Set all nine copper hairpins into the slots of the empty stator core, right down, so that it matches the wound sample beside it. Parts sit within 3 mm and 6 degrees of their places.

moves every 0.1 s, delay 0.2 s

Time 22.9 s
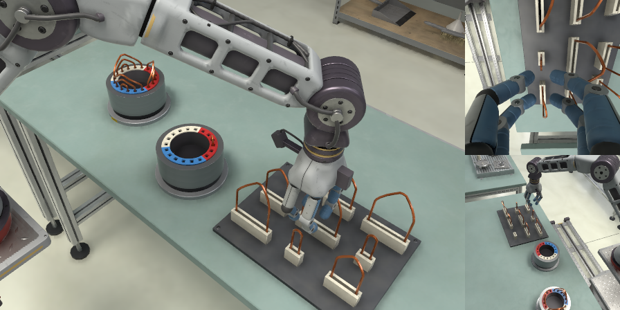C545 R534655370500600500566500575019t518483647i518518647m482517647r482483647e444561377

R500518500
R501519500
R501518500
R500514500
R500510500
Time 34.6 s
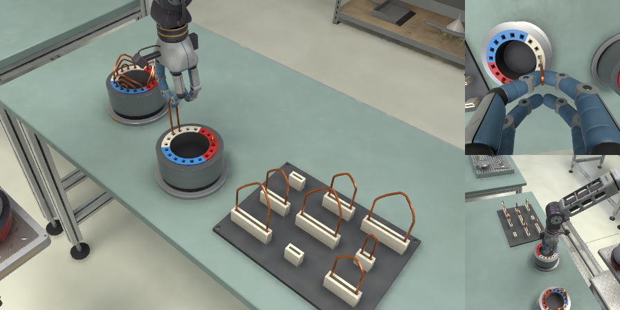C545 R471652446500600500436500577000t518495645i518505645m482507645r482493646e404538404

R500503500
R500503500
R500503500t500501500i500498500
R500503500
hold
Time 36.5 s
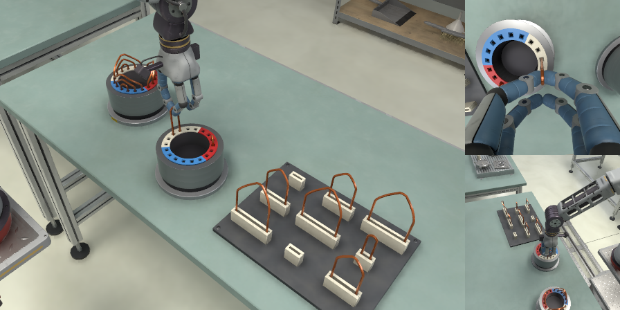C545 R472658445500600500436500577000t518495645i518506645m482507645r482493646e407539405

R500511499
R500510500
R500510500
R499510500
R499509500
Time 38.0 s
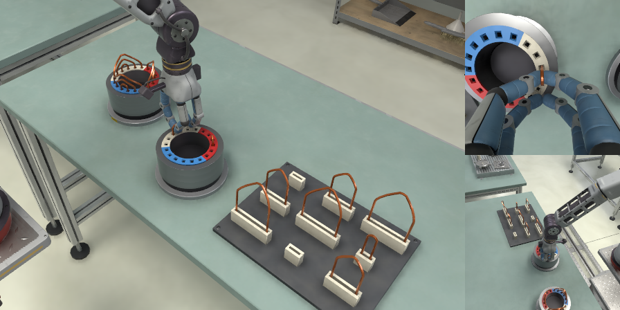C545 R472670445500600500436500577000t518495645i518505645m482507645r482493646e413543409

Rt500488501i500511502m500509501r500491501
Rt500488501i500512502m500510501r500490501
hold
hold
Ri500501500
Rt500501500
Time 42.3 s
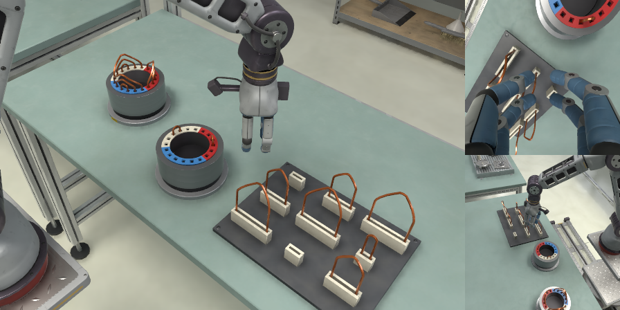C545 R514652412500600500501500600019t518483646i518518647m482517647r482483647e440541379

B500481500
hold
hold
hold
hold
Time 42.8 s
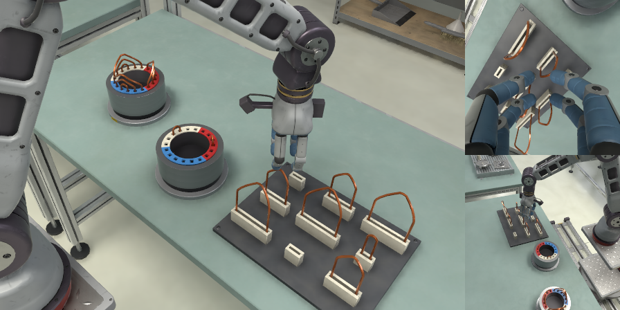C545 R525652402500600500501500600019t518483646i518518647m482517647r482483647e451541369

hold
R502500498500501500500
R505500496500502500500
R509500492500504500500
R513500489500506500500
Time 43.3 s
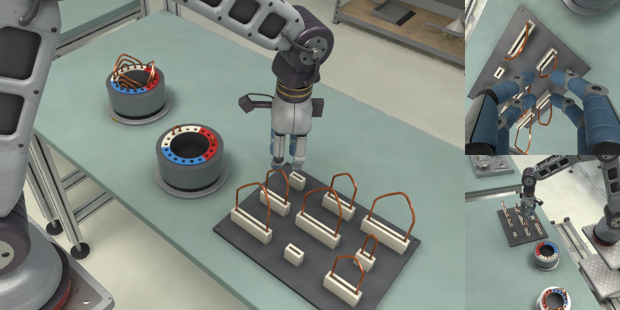C545 R525652402500600500501500600019t518483646i518518647m482517647r482483647e451541369

R518501485500508500500
R522501481500510500500
R526500479500512500500
R528500478500513500500
R528500477500514500500
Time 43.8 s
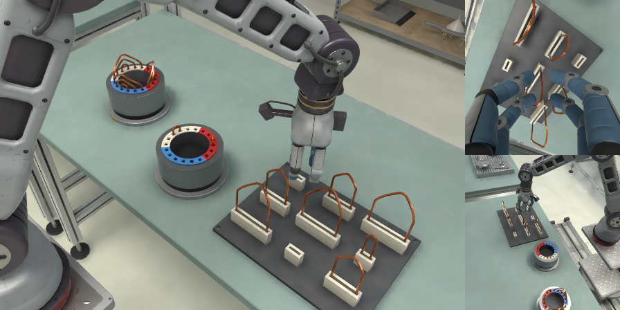C545 R535652394500600501516500599019t518483646i518518647m482517647r482483647e456543367

R528500476499514500500
R528501476499513500500
R527501476500513499500
R527500476500513499500
R526499477500513500500
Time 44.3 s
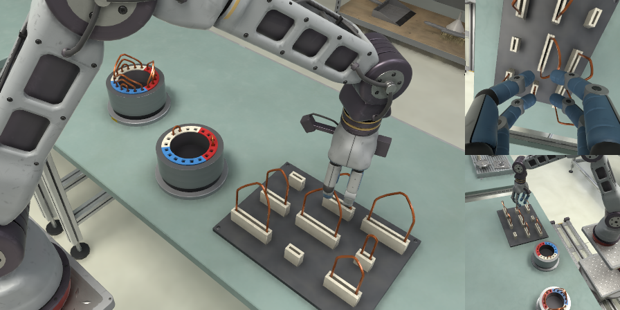C545 R550653382499600500540500592019t518483646i518518647m482517647r482483647e466549363

R525499478500512500500
R522500479500511500500
R519503483499509500500
R515505487499507500500
R510508492500505499500
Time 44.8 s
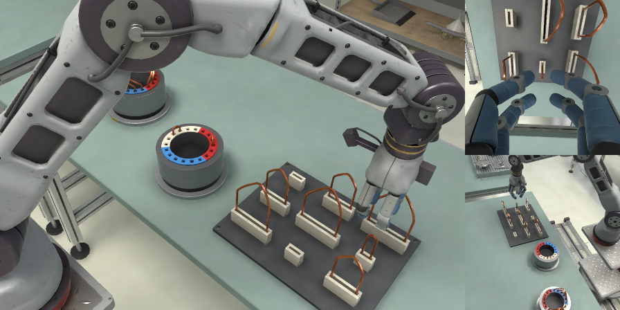C545 R563653370499600501560500580019t518483646i518518647m482517647r482483647e476555359

R506512495500503499500
R502515498
R501517500
R500517500
R500517501
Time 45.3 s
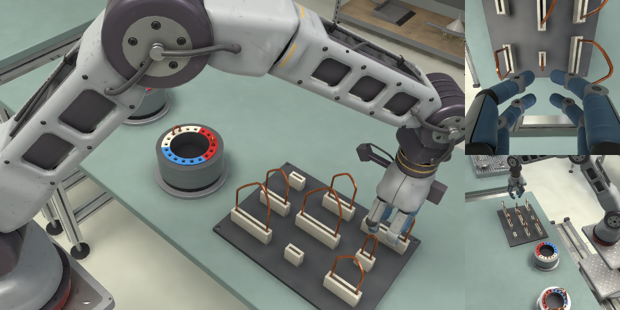C545 R567658367500600500565500576019t518483646i518518647m482517647r482483647e481559357

R501517500
R501517500
R500515500
R499513500
R499510500
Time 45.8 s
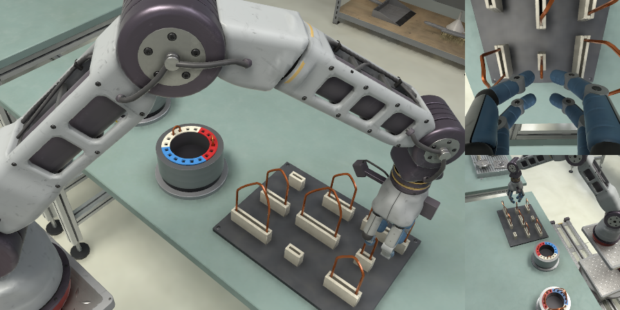C545 R568668367500600500565500576019t518483646i518518647m482517647r482483647e484562358

R500506500
R500503500
hold
hold
R500499500
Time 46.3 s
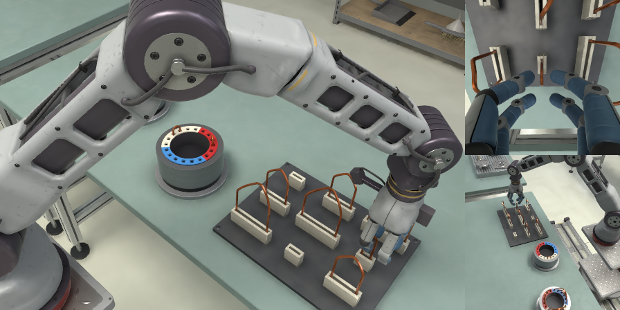C545 R567672367500600500565500576019t518483646i518518647m482517647r482483647e485563358

hold
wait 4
R499500501t500511498i500491497m500491497r500509497
hold
R500500500t500511498i500491497m500492497r500509497
Rt500508498i500493498m500493498r500508498
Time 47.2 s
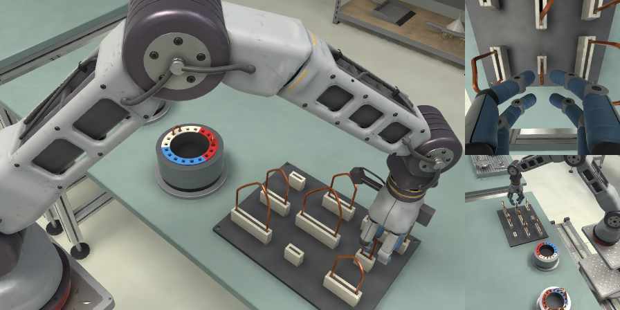C545 R567671367500600500565500576019t518483646i518518647m482517647r482483647e485563358

Ri500493498m500494498r500507498
Ri500493498m500494499r500506498
Rt500506498i500493498m500494499
Rt500507497i500493497m500494498
Rt500506498i500492497r500505498
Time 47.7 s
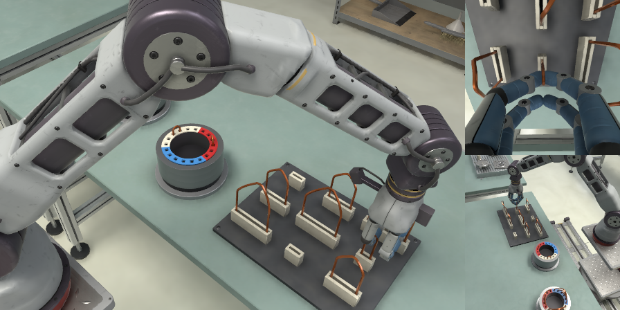C545 R567671367500600500565500576000t518497644i518506643m482507644r482494644e485563358

Rt500504498
Rt500503498i500492497
Rt500503498i500494497
Rt500503498
hold
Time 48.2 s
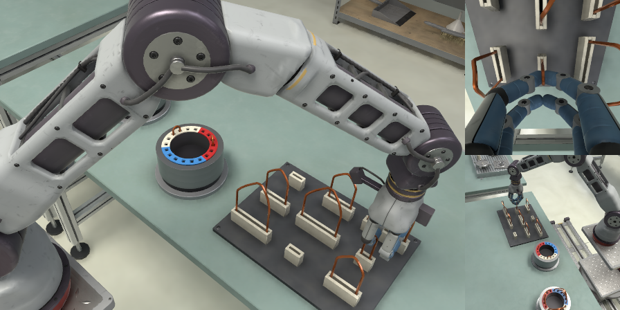C545 R567671367500600500565500576000t518496645i518506644m482506644r482494644e485563358

R500499500i500495498
R500498500i500495498
R500496500
R500493501
R500489501
R500485500t500504498
R500481500
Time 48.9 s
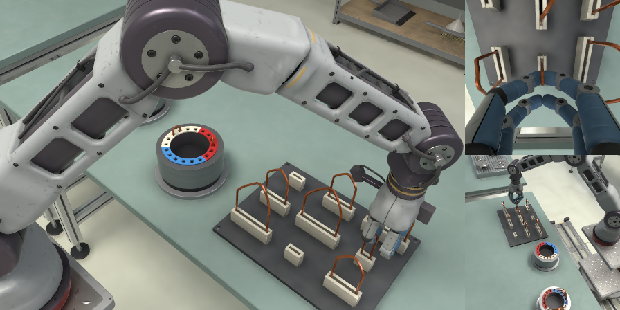C545 R567670367500600500565500576000t518496645i518505644m482506644r482494644e484563358

R500479500500501500500
R500477500500502500500
R500476500500502500500
R500475499500503500500
R500476499500505501500
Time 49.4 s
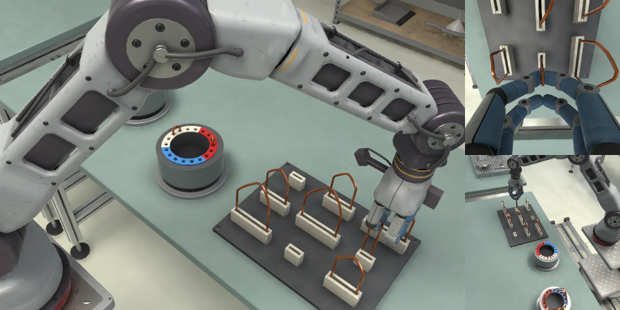C545 R567659367500600500566500575000t518496645i518506644m482506644r482494644e481559358

R499477498500506501500
R499477498500507500500
R499476498500508500500
R498478500500509500500
R497480501500510500500
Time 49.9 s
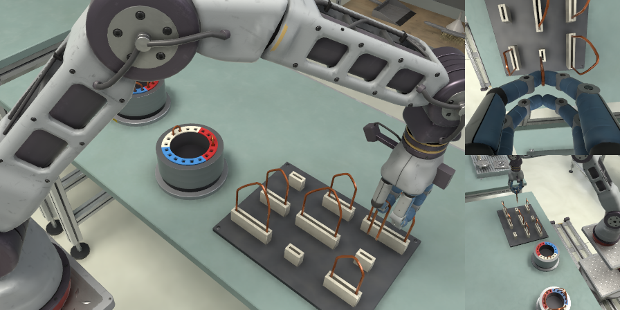C545 R567648367500600500572500570000t518496644i518506644m482506644r482494644e477556357

R495483502500512500500
R492487502500513500500
R489491504500514500500
R487494505500516500500
R484498507500517501500
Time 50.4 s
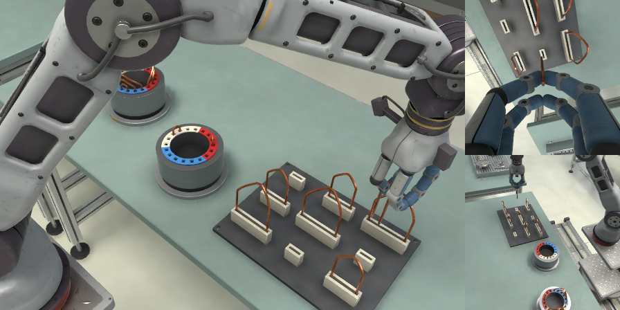C545 R565636367500600500585500553000t518496644i518506644m482506644r482494644e473552357

R482499507500518500500
R479500509500518500500
R477500510500519500500
R475500512500520500500
R473499512500520500500
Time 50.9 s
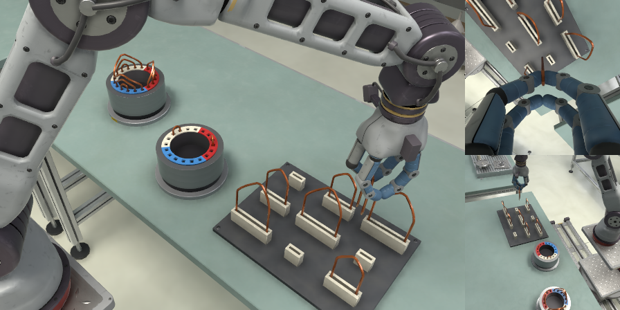C545 R556635370500600500597500523000t518496644i518506644m482506644r482494644e465547358

R471500514501519501500
R470500515501519501500
R469499517500519500500
R468498518500519500500
R469499518500520501500
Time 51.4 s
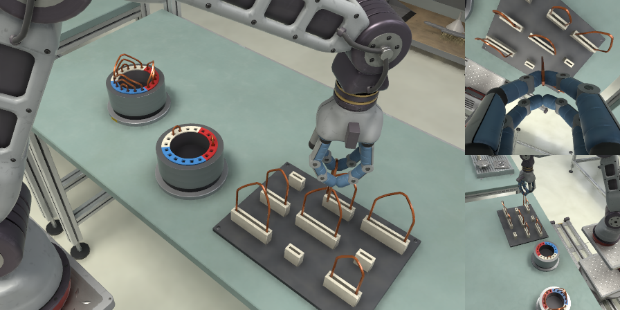C545 R541635377500600501599500486000t518496644i518506644m482506644r482494644e453541359

R469499518500520501500
R468499518500519500500
R468499517500519500500
R469500518500520501500
R469500519500520501500i500495498
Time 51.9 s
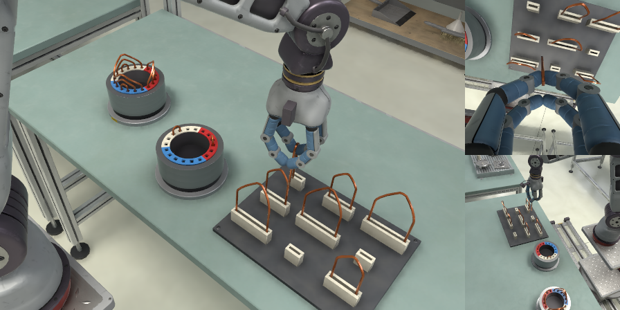C545 R523634387500600500588500452000t518496644i518506644m482506644r482494644e440536360

R468500519501520500500t500504498i500493496
R469500519501519500500t500505498i500491495
R470500519500519501500t500505498i500491496
R471500519500520501500t500504498i500494497
R471500518500520500500t500504498i500495498
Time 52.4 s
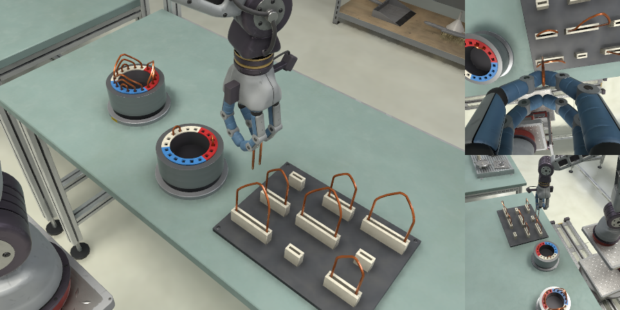C545 R508634396500600500567500426000t518496644i518505644m482506644r482494644e429533359

R470501518500520500500
R470500518500519501500
R471498518501519501500
R472499517501519500500
R473499517500519500500
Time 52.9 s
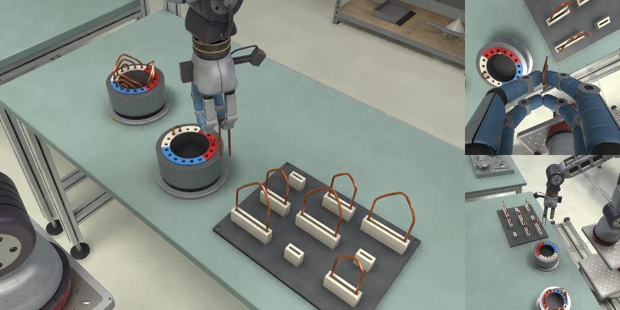C545 R490635407500600500532500405000t518495645i518506644m482506644r482494644e420531358

R476501516500517501500
R479503514500516501500
R482506512500515500500
R485509511501514500500
R487512509501512500500
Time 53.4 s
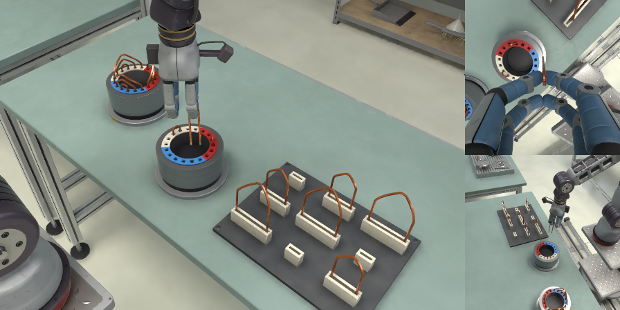C545 R476635415500600500499500400000t518495645i518506644m482506644r482494644e415531356

R489514508500511500500
R490515507500510501500
R493514505500509501500
R495514504500507500500
R497514503500506500500
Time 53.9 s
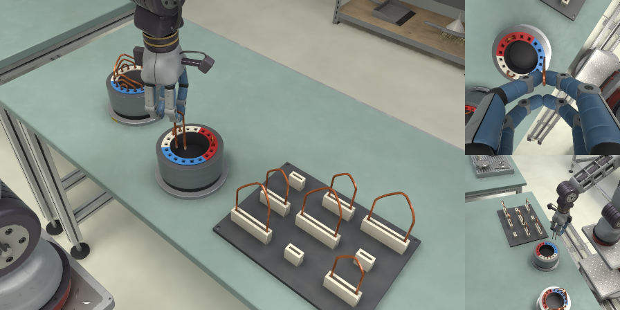C545 R470641420500600500478500402000t518495645i518506644m482506644r482494644e416531358

R499512502500505500500
R500510501501504500500
R500508500
R500505500500502500500
hold
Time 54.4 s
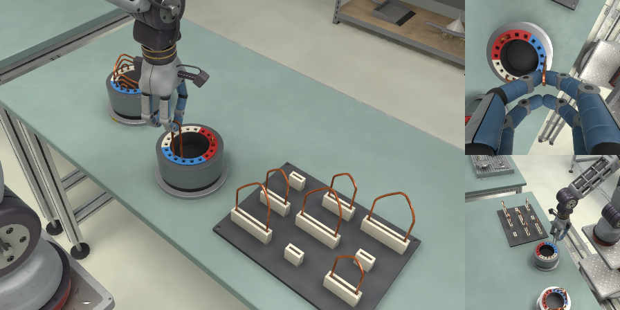C545 R468648422499600500466500406000t518495645i518506644m482506644r482494644e419531362

hold
hold
hold
hold
hold
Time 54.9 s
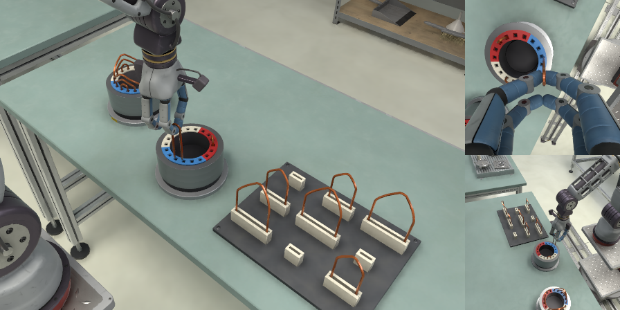C545 R468650422499600500465500406000t518495645i518506644m482506644r482494644e419532363

hold
hold
hold
hold
hold
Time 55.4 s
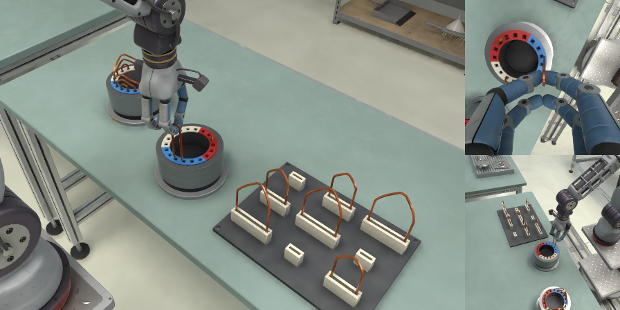C545 R468650422499600500465500406000t518495645i518506644m482506644r482494644e419532362

hold
hold
hold
hold
R500501501
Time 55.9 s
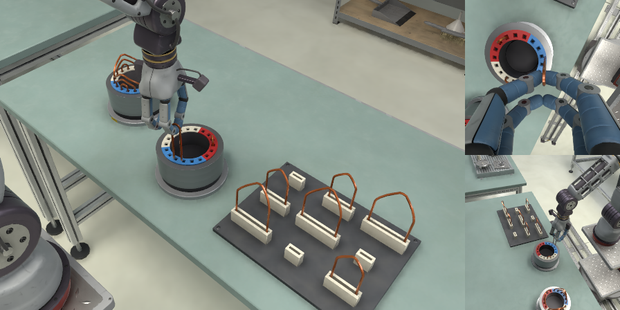C545 R468650422499600500465500406000t518495645i518506644m482506644r482494644e419532362

R500502501500499500500
R500502502
R500502502
R500502503
R500503502500499500500
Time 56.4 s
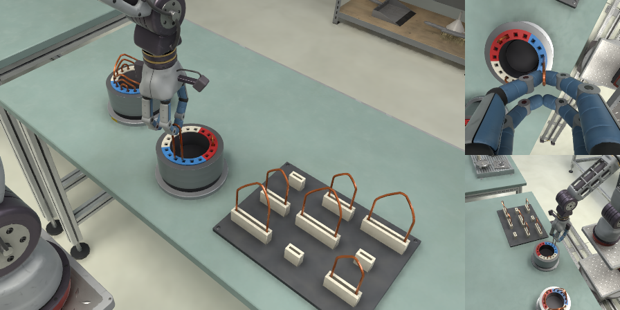C545 R468650422499600500465500406000t518495645i518506644m482506644r482494644e419532363

R500503502
hold
R501500501
hold
hold
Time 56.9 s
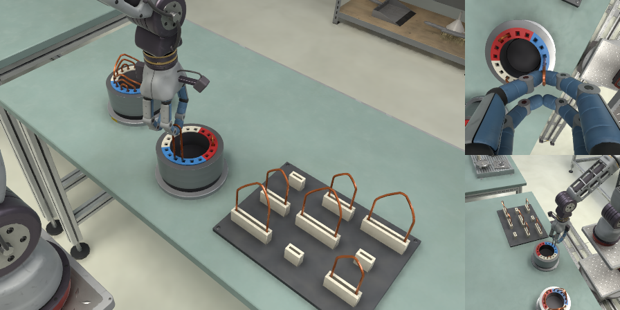C545 R468651423499600500466500406000t518495645i518506644m482506644r482494644e420532364

hold
hold
hold
hold
hold
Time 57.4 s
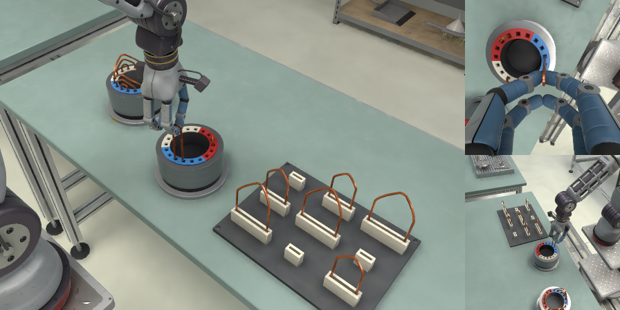C545 R468651423499600500466500406000t518495645i518506644m482506644r482494644e421532365

R500501500
hold
R500501499
R500501499
R500502499
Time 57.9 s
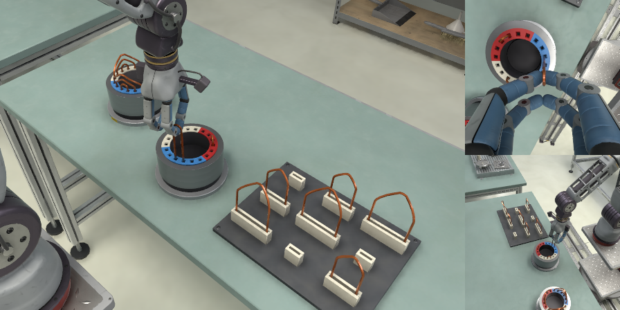C545 R468652423499600500466500406000t518495645i518506644m482506644r482494644e421532365

R500503499
R500503500
R500503500
R500503500
R501503500
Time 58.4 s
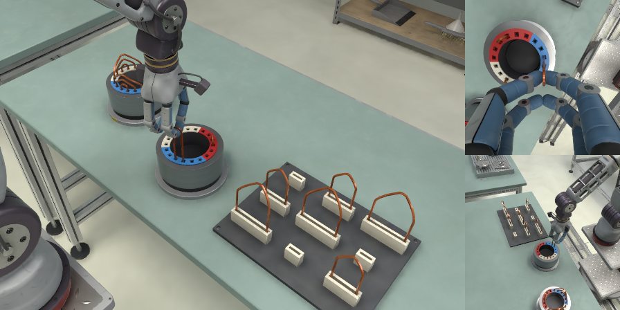C545 R468653423499600500466500406000t518495645i518506644m482506644r482494644e421532365

R501504500
R500504500
hold
hold
hold
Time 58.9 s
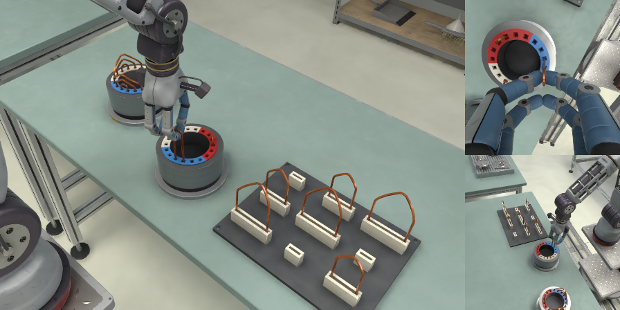C545 R468655423499600500466500406000t518495645i518506644m482506644r482494644e422532366

hold
R500501500
R499502500
R499502500
R499503500
R499505500
R499506500
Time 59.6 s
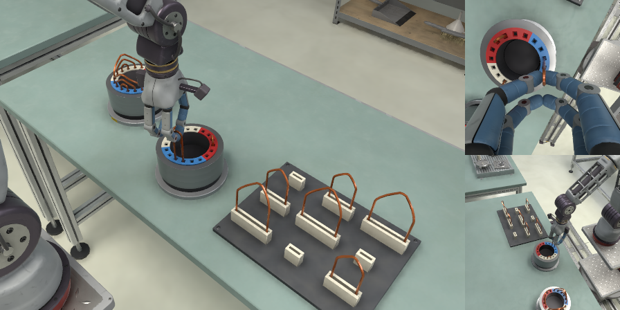C545 R468656423499600500466500406000t518495645i518506644m482506644r482494644e422532366

R499507500
R499509499
R500510499
R500510500
R500510500
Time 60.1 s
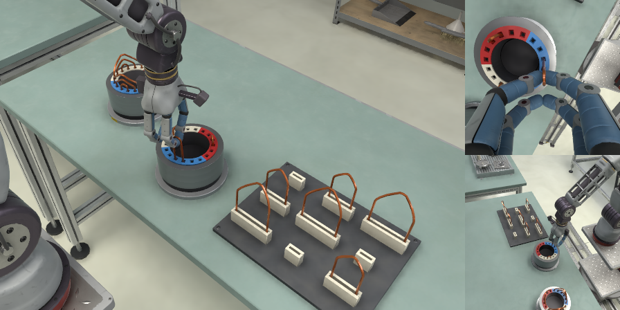C545 R467660423499600500466500406000t518495645i518506644m482506644r482494644e424533368

R500510500
R500509500
R500509501
R500509501
R500508500
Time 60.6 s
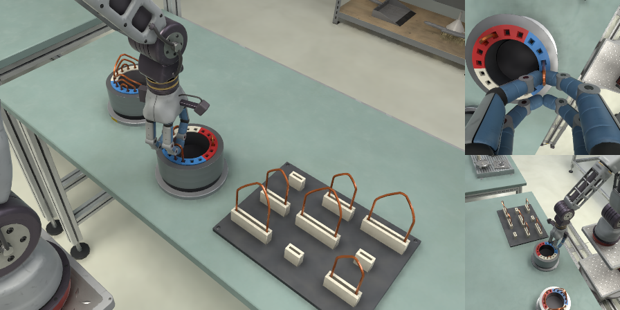C545 R467665423499600500466500406000t518495645i518506644m482506644r482494644e426534371

R501507500
R500506500
R499504500
R500503500
hold
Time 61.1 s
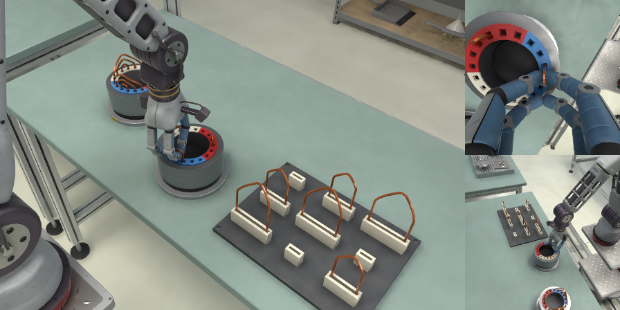C545 R467669423499600500466500406000t518495645i518506644m482506644r482494644e428535374

hold
hold
Rt500492501i500507502m500507502r500493502
Rt500488501i500511502m500511502r500489502
Rm500511502
hold
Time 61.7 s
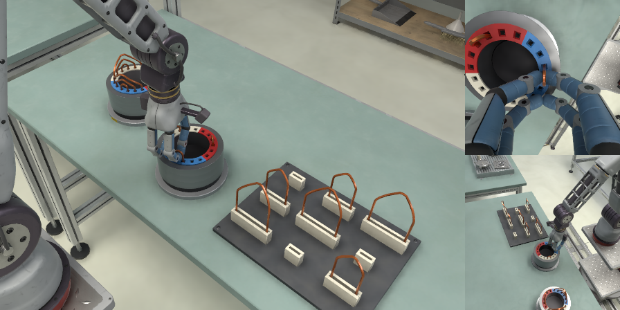C545 R468670423499600500466500406000t518493645i518507645m482507644r482493644e429535375

Rm500503501r500497501
hold
Rt500497500i500503500m500502500r500497500
R500498500i500503500m500503500r500497500
R500495500i500503500
R500491500
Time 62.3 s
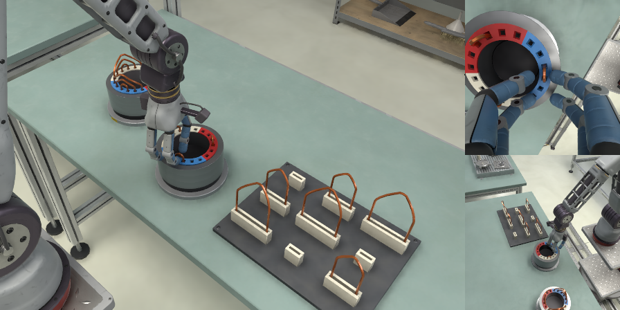C545 R468669423499600500466500406020t518482646i518518646m482518647r482482647e429535375

R500487500
R500484500500499500500
R500482500500497500500
R501482499500494500500
R502481498500492500500
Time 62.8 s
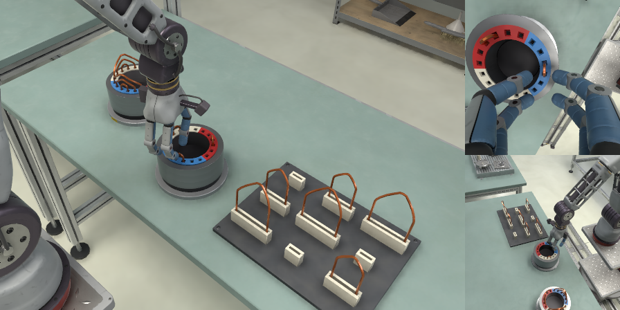C545 R468664423500600501467500406025t518480646i518521646m482521647r482480646e426534371

R504482497500490500500
R506484496500487500500
R508489493500484500500
R510494491500482500500
R512498490500481500500
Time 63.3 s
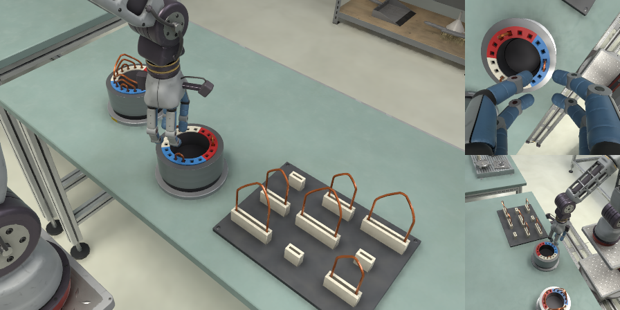C545 R469654422500600501483501401025t518480646i518521646m482521647r482480646e422532365

R513500489500481500500
R515500487500481500500
R518500485500481499500
R520500484499481499500
R522500482499481500500
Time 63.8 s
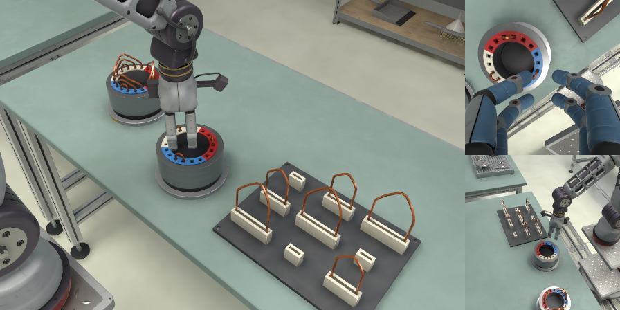C545 R476653416499600501518501402025t518480646i518521646m482521647r482480646e423532363

R524500481500481500500
R525500479500480500500
R526500479500480499500
R526500479500481499500
R526500479500481500500
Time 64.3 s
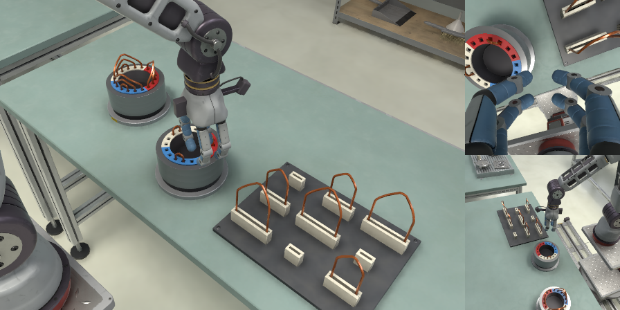C545 R488653406499600501552501414025t518480646i518521646m482521647r482480646e427533363

R527500478499481500500
R527500478499481499500
R526500478500481499500
R525500478500481500500
R525499478500480500500
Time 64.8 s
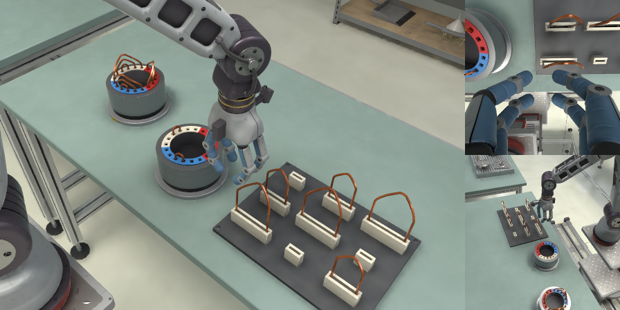C545 R503652394500600500579501438025t518480646i518521646m482521647r482480646e434534362

R525499479500480499500
R524499479500481499500
R525500479499481500500
R526502479499481500500
R526501480500481499500
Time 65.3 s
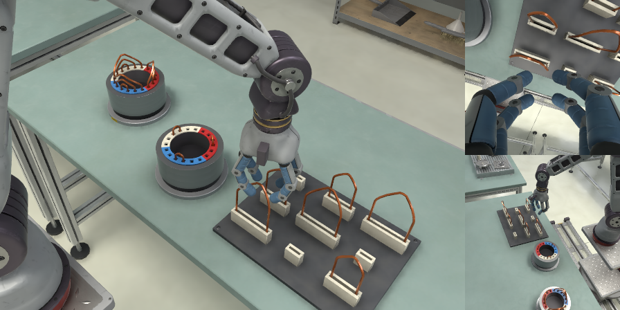C545 R516652383500600501595501470025t518480646i518521646m482521647r482480646e442536360

R526500480500481499500
R527500479500481500500
R528501478500481500500
R526500478500481499500
R525500480499481499500
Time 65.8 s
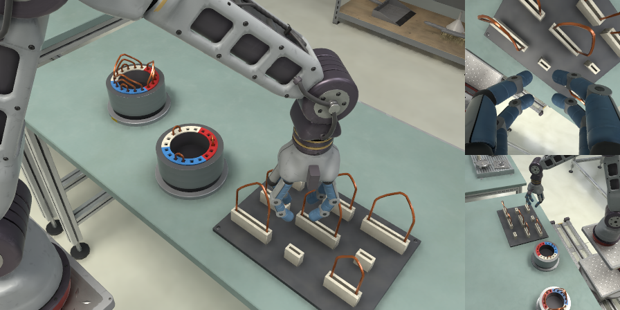C545 R531653372499600501600501506025t518480646i518521646m482521647r482480646e452540357

R521500482499481500500
R519501484500480500500
R517500486500480499500
R515502488500481500500
R512501490500482500500
